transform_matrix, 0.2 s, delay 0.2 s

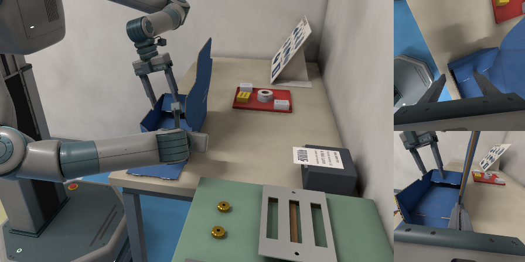R 618 -100 822, -2 91 -42, 100 1 -3, 3. L 478 78 837, 30 -6 -95, 93 -20 31, 85. Base. Camera 806 -909 1313, -19 85 -50, 98 21 -1
right matrix: 0.021 1.000 -0.016 0.618 0.421 0.006 0.907 -0.100 0.907 -0.026 -0.420 0.822; gripper: 0.003
left matrix: 0.206 0.931 0.300 0.478 0.979 -0.196 -0.061 0.078 0.002 0.306 -0.952 0.837; gripper: 0.085
base: 0.000 0.000 0.000

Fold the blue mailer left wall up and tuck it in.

right matrix: 0.019 1.000 -0.020 0.618 0.419 0.010 0.908 -0.100 0.908 -0.025 -0.418 0.821; gripper: 0.001
left matrix: 0.475 0.844 0.251 0.475 0.880 -0.456 -0.132 0.093 0.003 0.283 -0.959 0.835
